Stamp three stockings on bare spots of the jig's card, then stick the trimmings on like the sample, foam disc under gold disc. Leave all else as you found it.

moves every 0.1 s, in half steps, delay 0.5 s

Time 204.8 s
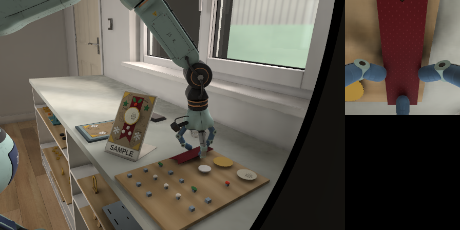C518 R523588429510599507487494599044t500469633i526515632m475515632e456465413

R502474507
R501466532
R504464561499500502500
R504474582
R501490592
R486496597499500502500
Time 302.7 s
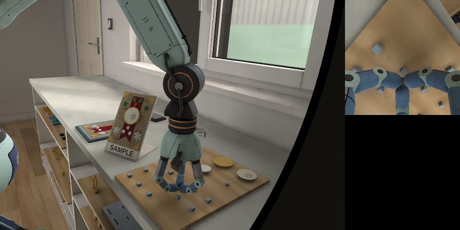C518 R505584374500600500422500562006t500489633i510506633m490506632e452455387

R527498601500496500500
R520500603
R511500606501496498500
R500500606503496499500
R492500605502496501500
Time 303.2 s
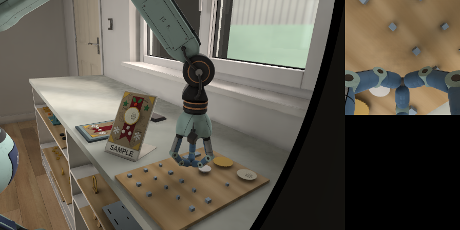C518 R514582399500600500421500561006t500489633i510506633m490506632e453457399

R484500603500496500500
R476498602500494500500
R468498601502494501500
R458498598503496499500
R452498593501496498500
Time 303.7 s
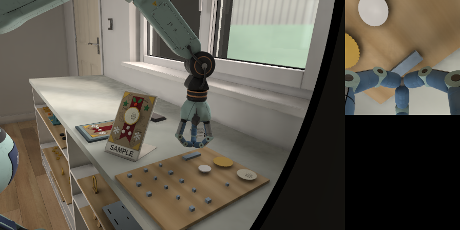C518 R518582428500600500419500558006t500489633i509505633m490505632e454461413

R448498592500494500500
R444500590501494503500
R437500581502494501500
R427498574
R417498566500496500500
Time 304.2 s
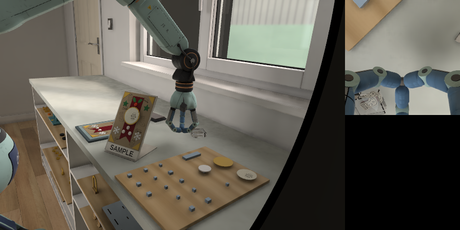C518 R509581455501600500416501555006t500489633i509505633m490505632e449462427

R413500560500494500500
R409502552501494503500
R407500545501496503500
R402500537500496500500
R398498523500494500500
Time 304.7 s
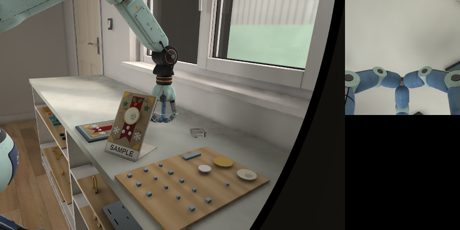C518 R491581478501600500414501550006t500489633i509505633m490505632e441460439

R399500504
R401502486499496502500
R408502467499496502500
R419500454
R435506449501498503500
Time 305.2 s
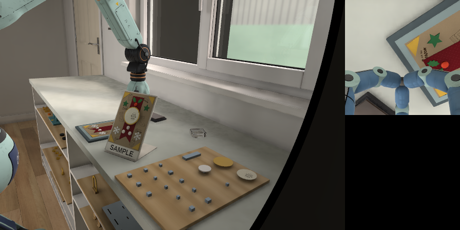C518 R465581491501600500411501546006t500489633i509505633m490505632e429454447

R451516453
R471526468
R483534481
R493530491
R497520497
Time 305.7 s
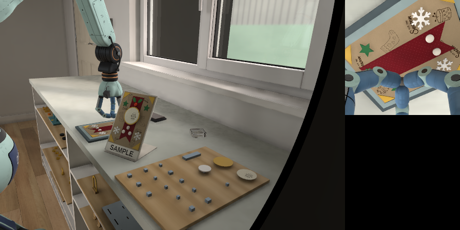C518 R440581483501600500410501543006t500489633i509505633m490505632e418444446

R500510500
hold
hold
R500504500
R502506501
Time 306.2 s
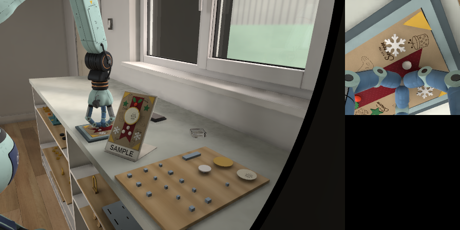C518 R434589477500600500410500543006t500489633i509505633m490505632e418445447

R502506501
R500504500
R500504500
R500504500
hold
hold
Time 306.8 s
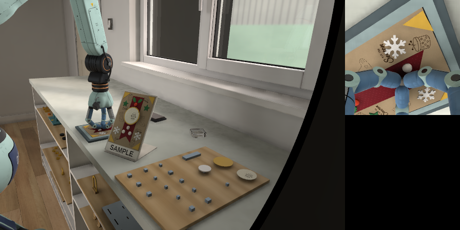C518 R434590477500600500410500543006t500489633i509505633m490505632e419447448

Rt500501499i498499499m501499499
Rt500500501i499500500m501500500
Rt500498500i502501500m498501500
Rt500495500i504502500m496502500
Rt500492500i507504500m493504500
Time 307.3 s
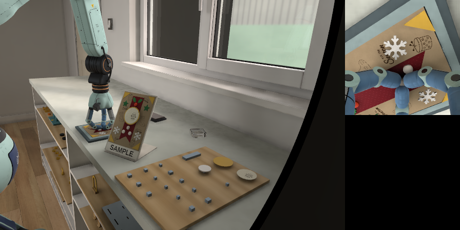C518 R434591477500600500410500543006t500489633i509505633m490505632e419447449

Rt500492500m496503500
Rt500493500
hold
hold
R499498502t500501500
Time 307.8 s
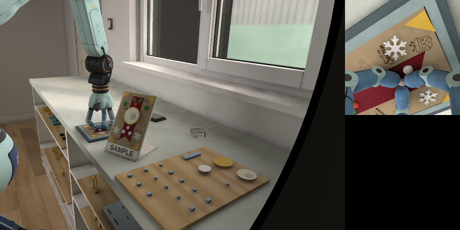C518 R434591477500600500410500543011t500486633i511506633m488507632e419448449

R499494502t500503500
R500492500
R498492499
hold
R500500500
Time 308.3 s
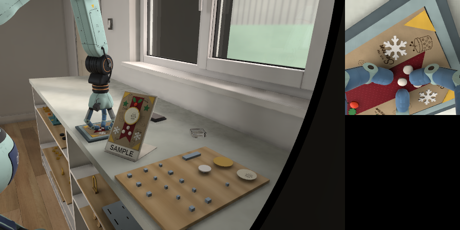C518 R434591477500600500410500543023t500478633i516509633m485509632e419448449

hold
hold
Rt500505500i495498500m504498500
hold
Ri495498500m504498500
Rt500504500i495497500m504497500
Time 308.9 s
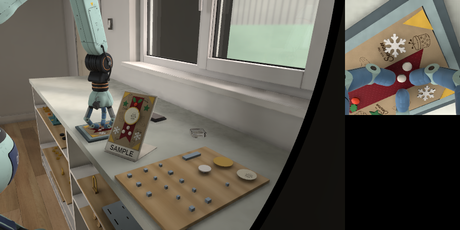C518 R434590477500600500410500543021t500481632i516509633m485509632e419446448

Rt500504500i495497500m504497500
Rt500504500m504497500
Rt500504500i495497499m504498500
Rt500505500i495497500m505498500
Rt500505500m504498500
Rt500502498i497498497m504498497
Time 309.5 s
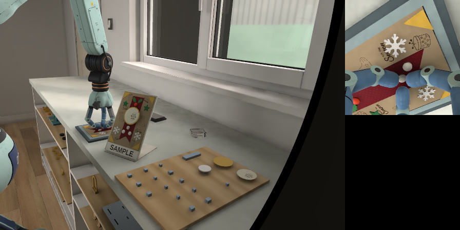C518 R434590477500600500410500543011t500487632i511507633m489507633e419446448

Rt500510493i487492488m513492489
R501502498t500517486i478487477m522487478
R501506498t500521482i473485469m527485470
R501510498i474485470
R502510501
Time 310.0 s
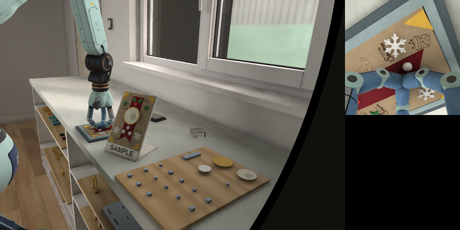C518 R434590477500600500410500543000t500493634i506504634m493504634e419446448

R502510501i474485471
Rm525485472
R500512500
hold
hold
R502496501t500516486i477487476m522487476
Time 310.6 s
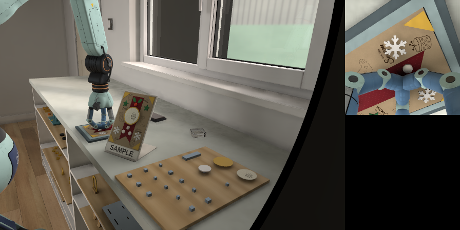C518 R434590477500600500410500543000t500494632i505503632m495503632e419447448

R505478504t500501496i493496490m507496490
R510456519t500483500i513507499m487507499
R521444537t500477503i521512501m480512501
R544460556t500478505
R567486562m487508502
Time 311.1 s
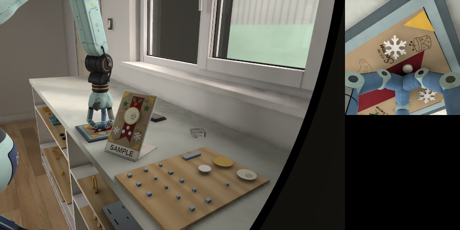C518 R434590477500600500410500543000t500494632i505503632m495503632e419447448

R584498549t500496500i505503500
R595500530
R599502508501498498500t500500498
R599502491
R600498476
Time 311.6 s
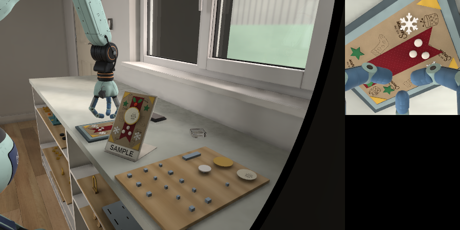C518 R439580485500600500410500543033t500474634i521512632m480512632e417443446

R598496463
R599496450
R591498443501502498500
R584502432500506500500
R579504428498508499500
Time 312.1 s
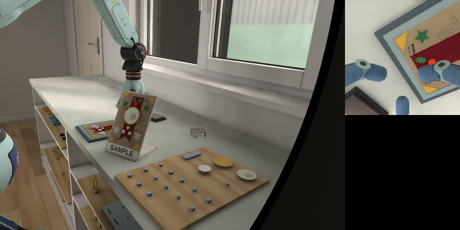C518 R465580491500600500409500542044t500470633i526515632m474515632e428453447

R573504422499512497500
R565502419501518498500
R560498417500520500500
R553500413498520499500
R548502409499522497500
